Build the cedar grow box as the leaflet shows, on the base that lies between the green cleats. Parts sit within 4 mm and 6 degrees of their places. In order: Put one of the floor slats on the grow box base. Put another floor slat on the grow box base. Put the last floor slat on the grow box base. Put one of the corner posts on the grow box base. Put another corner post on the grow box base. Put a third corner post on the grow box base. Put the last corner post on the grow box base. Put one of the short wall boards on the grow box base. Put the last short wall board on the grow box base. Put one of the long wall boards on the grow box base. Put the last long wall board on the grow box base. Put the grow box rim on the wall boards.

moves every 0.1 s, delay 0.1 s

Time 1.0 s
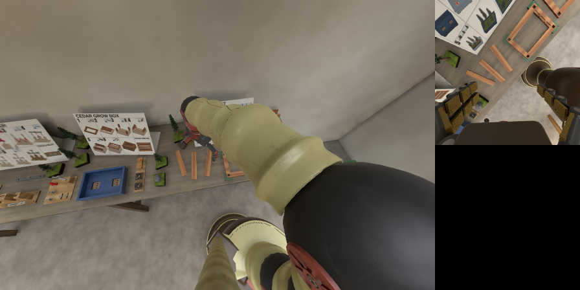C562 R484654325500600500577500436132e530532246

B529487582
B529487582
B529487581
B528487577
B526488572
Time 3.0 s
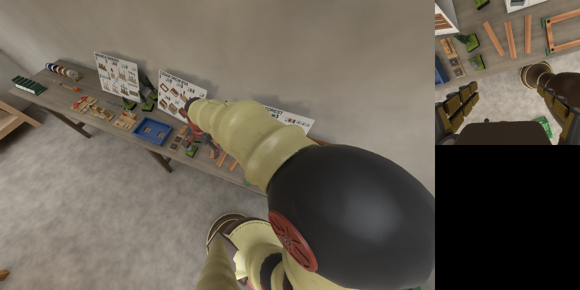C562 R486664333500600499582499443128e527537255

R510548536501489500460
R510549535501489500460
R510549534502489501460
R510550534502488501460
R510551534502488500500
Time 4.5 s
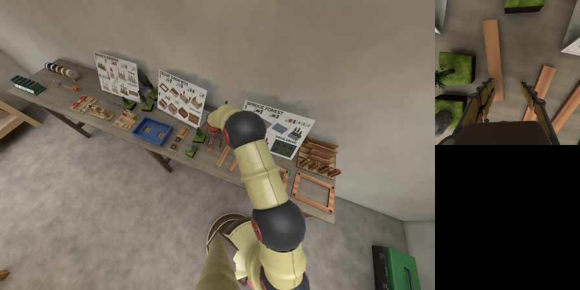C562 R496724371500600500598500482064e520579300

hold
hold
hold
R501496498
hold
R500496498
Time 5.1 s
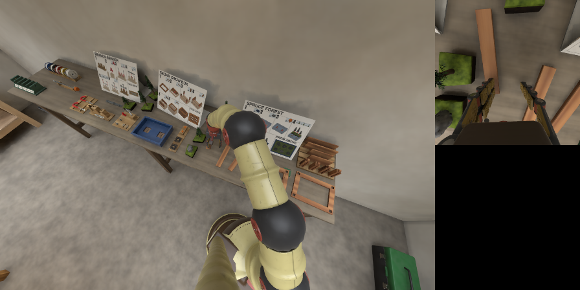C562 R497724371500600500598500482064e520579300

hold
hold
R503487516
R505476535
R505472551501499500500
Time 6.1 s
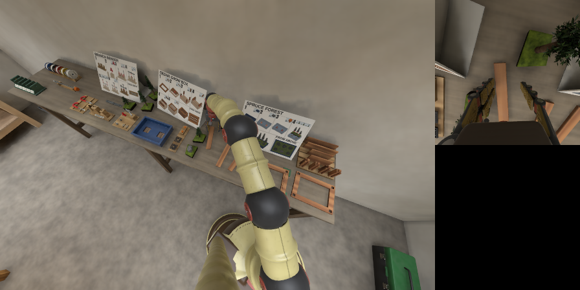C562 R494721403501600499599499484064e519603313

R494510513
hold
R500497499501500501500
hold
hold
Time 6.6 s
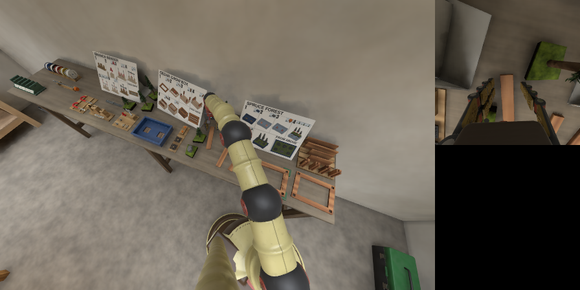C562 R492724408500600500599500484064e519609315

hold
hold
hold
R501497497
R501497496
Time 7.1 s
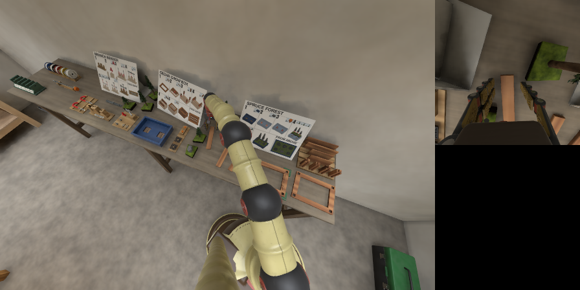C562 R492724407500600500599500484064e519609315

hold
hold
hold
R500501498
R500503498500500500478
R500503498
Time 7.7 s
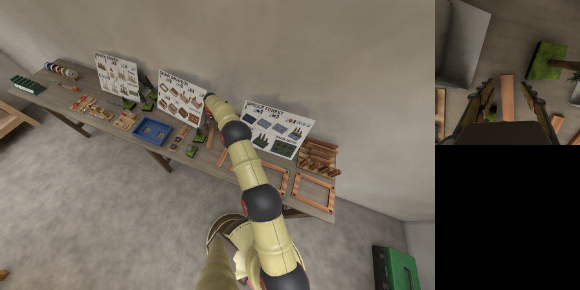C562 R492725407500600500599500484064e519609315

R500501498501500500460
R500499498501500500460
R500498498500500500460
R500497498500500500460
R501498498500500500460
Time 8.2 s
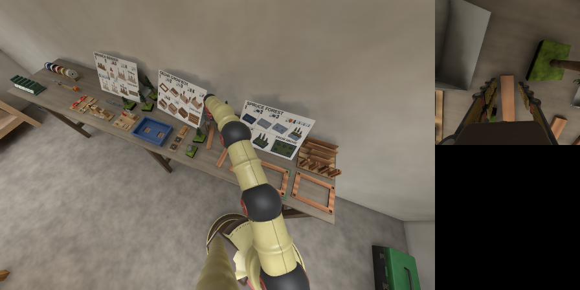C562 R492726407500600500599500484044e519610315

R501498498500500500461
R500498498
hold
R500496498
R501489497
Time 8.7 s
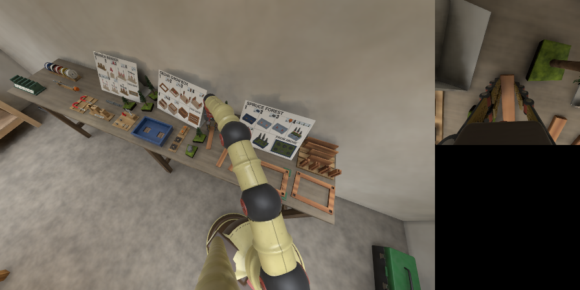C562 R492726407500600500599500484033e519610315

R504480495501498500500
R515476484500492500500
R528478470500486500500
R539484460500482500500
R545488455499479500500
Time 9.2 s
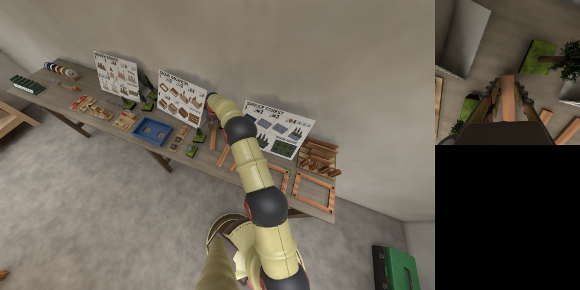C562 R500718399500600502600500498033e525590308

R547492453498478499500
R547494454499477499500
R547495454499477499500
R548495454499477499500
R548496454499477499500
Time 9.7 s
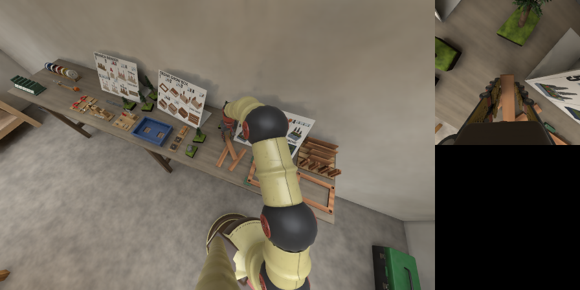C562 R523715376500600502593500538033e537571298

R547498455499477499500
R547499455499478499500
R548499455499478499500
R549500454499477500500
R549501454499477499500
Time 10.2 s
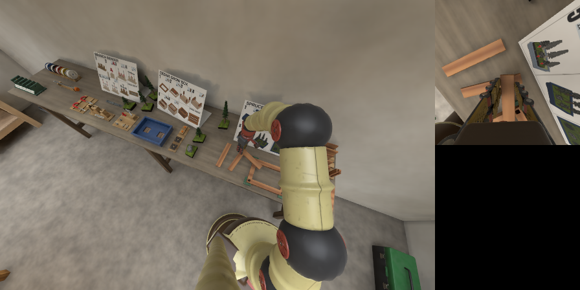C562 R548715353500600501570499572033e550561287

R548502454499478499500
R545502456499479499500
R533505468499485499500
R520508481499491499500
R508507493
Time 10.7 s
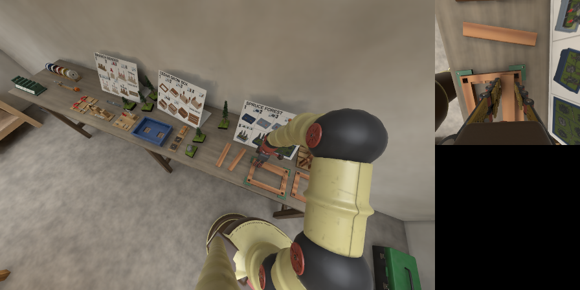C562 R568718334499600501542500591033e560558282

R503503498
hold
hold
hold
hold
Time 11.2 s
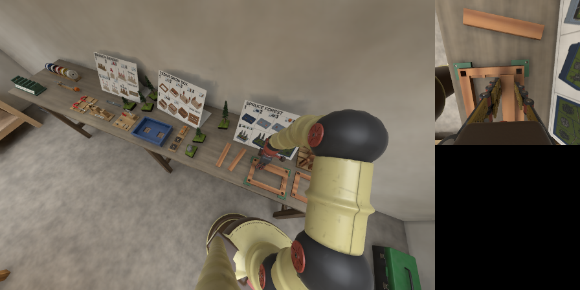C562 R570719332500600500540500592033e561558282

hold
hold
R499499500
hold
hold
hold
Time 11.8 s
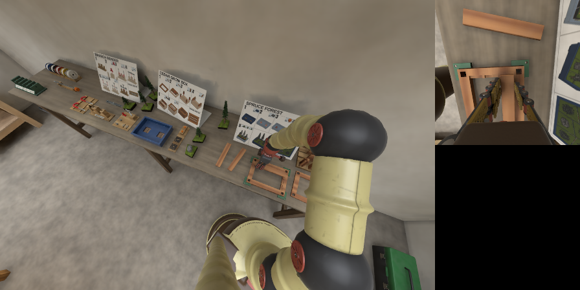C562 R570719333500600500540500592033e561558282

R501500499
R502502499501499500500
R502503499
R501503498
R501503499
R500504499
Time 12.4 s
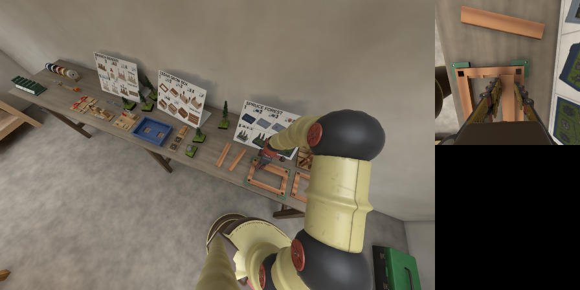C562 R570721333500600501539500592033e561560283

R500504499
R500498499
hold
hold
hold
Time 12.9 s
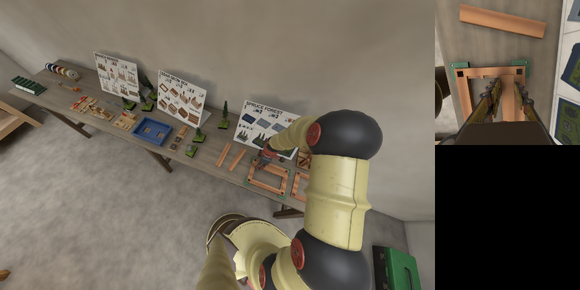C562 R570722333500600501539500592033e561560283

hold
hold
R500498499500500500515
R500498499500500500511
hold
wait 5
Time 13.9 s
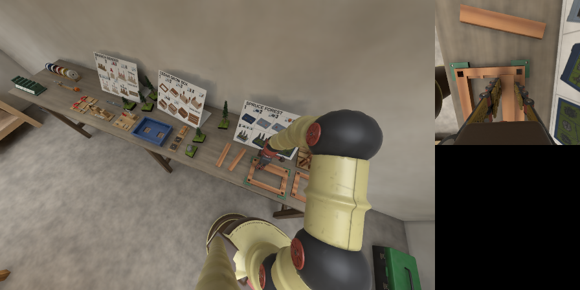C562 R570722333500600500539500592038e561560283

hold
hold
R500497499
R497489500500496500500
R492479501500491500520
R481477506500479500500
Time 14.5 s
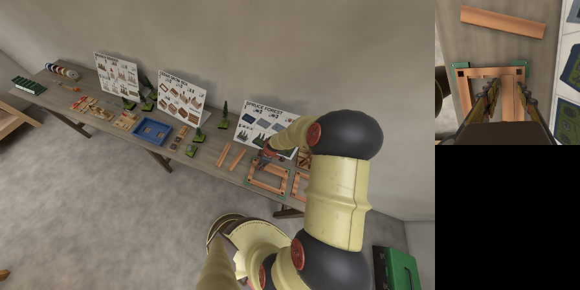C562 R569720333500600501536500593044e560558281

R469482509500467500500
R461490514500459500500
R459496515500458500500
R461503514500458500500
R463507513500458500500
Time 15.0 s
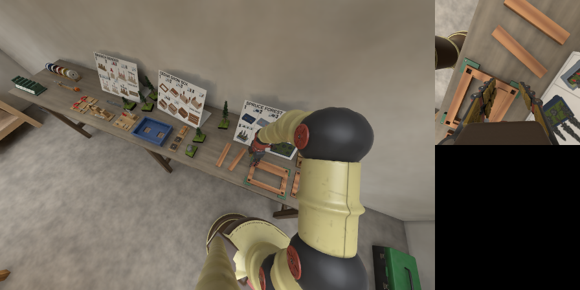C562 R553714340500600500474500597064e549557283

R465512512500459501500
R467515512500462501500
R476517508500472501500
R487517504501484501500
R495511501501493501500
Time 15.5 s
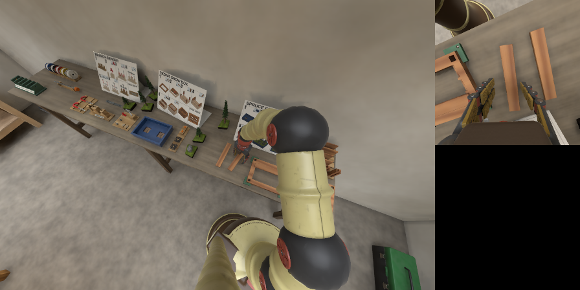C562 R537722346501600499422501563064e542565289

R499505499
hold
hold
hold
R501501498
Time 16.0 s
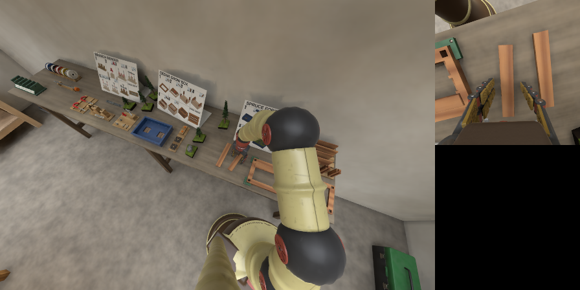C562 R536724347500600500420500560064e541566291

R502504498500500500478
R502504498
R501502499501500500460
R500499499501501500460
R500498498500500500460
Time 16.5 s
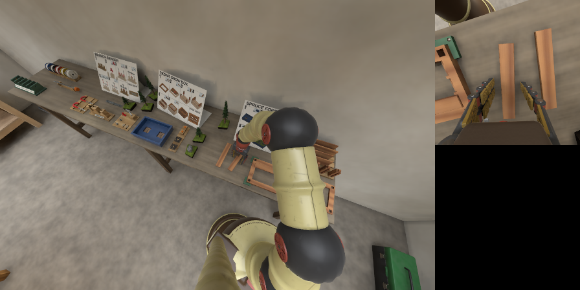C562 R537727346500600500420500560060e541567291

R500498499500500500460
R500499499500500500460
R500498499500500500460
R500498499500500500465
hold
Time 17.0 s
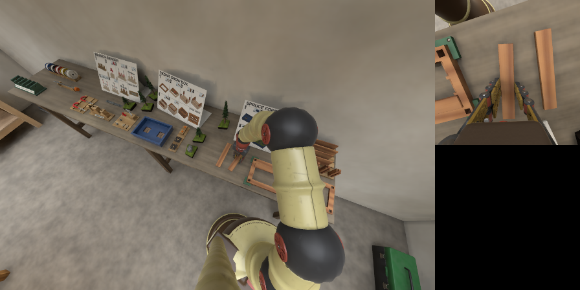C562 R537726347500600500420500560033e541567291

R500497498
R501489498
R503481496500503500500
R513473487500512500500
R524469476500521500500
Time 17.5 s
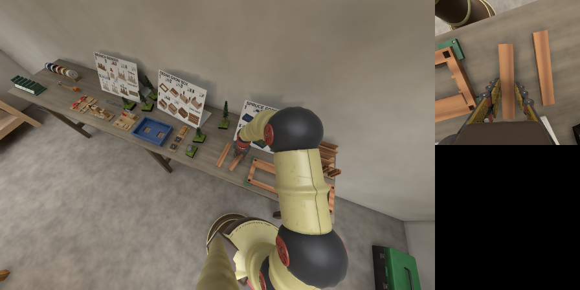C562 R539720344500600500424500566033e543562287

R534471467500530500500
R540476462500535500500
R542484459499537500500
R542491460499538500500
R542500460499538500500
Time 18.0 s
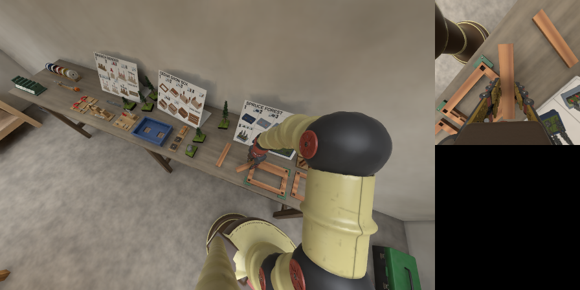C562 R558710327499600501475499597033e553550273

R542507460499538499500
R541513460499537499500
R538517462499535499500
R528517473500525499500
R516515484500514499500
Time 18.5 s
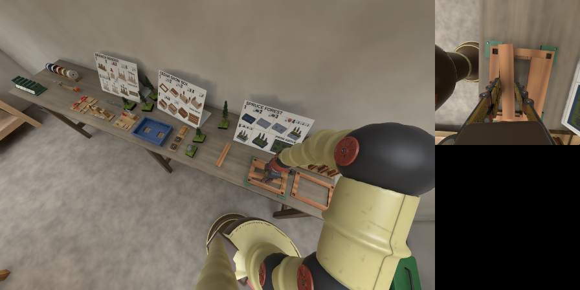C562 R577717308499600501535500594033e565551269

R506509493500506499500
R502503497
hold
hold
hold
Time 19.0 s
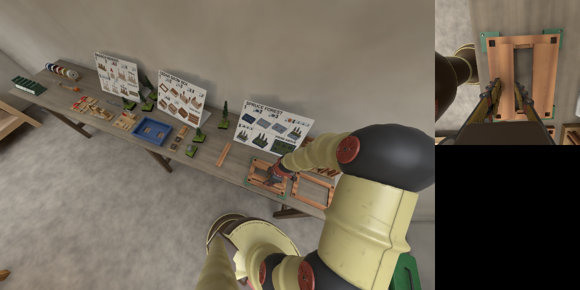C562 R579720307500600501540499592033e567553270

hold
hold
R500499498
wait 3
R501499499
R500502499
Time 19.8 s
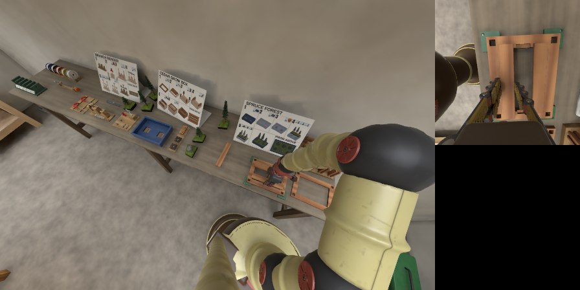C562 R579720307500600501540499592033e567553270

R500504499
R500504499
R500503499
R500503499
R500503499
